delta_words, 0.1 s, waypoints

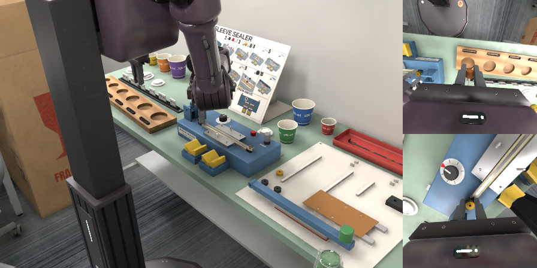R -35 697 1248, 0 100 -1, -15 -1 -99, 21. L -256 589 1349, 0 100 -1, -64 0 77, 17. Base. Camera 779, -3 52 85, 100 6 0

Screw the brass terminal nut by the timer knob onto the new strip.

R left 1 near 3 cw 29 close 21 L right 0 ccw 1 close 17 B500500500
